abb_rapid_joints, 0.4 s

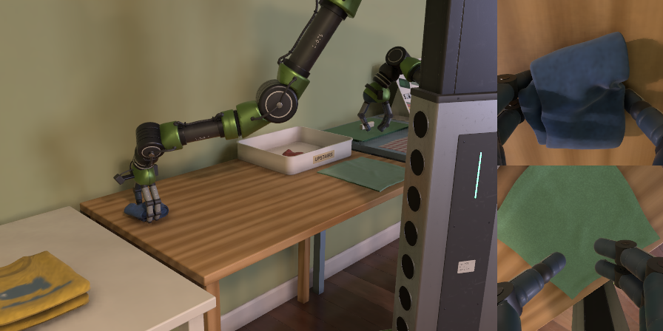R joints -20 -1 114 35 -92 125, 431 -27 162, 0 0 -100, -13 -99 0, 27, tips 0 -22 146, 12 21 146, -12 21 146. L joints 83 24 56 39 -64 106, 214 764 16, 0 0 -100, 93 36 0, 74, tips 0 46 146, 12 -47 146, -12 -43 146. Torso joints 699. Base. Camera -1176 753 589, 93 -19 -31, -21 -98 -1
T_ROB_R: MoveAbsJ [-19.8,-0.9,114.1,34.9,-91.9,125.0], vmax, fine, tool0;
T_ROB_R: g_MoveTo 26.7;
T_ROB_R: Set_thumb [0.0,-22.5,145.6];
T_ROB_R: Set_index [11.5,21.4,146.4];
T_ROB_R: Set_middle [-11.5,21.3,146.4];
T_ROB_L: MoveAbsJ [82.6,24.5,55.9,38.7,-64.4,106.3], vmax, fine, tool0;
T_ROB_L: g_MoveTo 73.7;
T_ROB_L: Set_thumb [0.0,45.8,145.8];
T_ROB_L: Set_index [11.5,-47.1,146.5];
T_ROB_L: Set_middle [-11.5,-43.0,146.3];
Set_torso [698.8];
Set_base [0.0,0.0,0.0];

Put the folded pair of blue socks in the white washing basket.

T_ROB_R: g_MoveTo 27.1;
T_ROB_R: Set_thumb [0.0,-22.4,145.6];
T_ROB_R: Set_index [11.5,21.4,146.3];
T_ROB_R: Set_middle [-11.5,21.4,146.4];
T_ROB_L: MoveAbsJ [82.7,24.4,55.9,39.0,-64.4,106.1], vmax, fine, tool0;
T_ROB_L: g_MoveTo 38.9;
T_ROB_L: Set_thumb [0.0,27.4,145.8];
T_ROB_L: Set_index [11.5,-28.6,146.5];
T_ROB_L: Set_middle [-11.5,-24.0,146.4];
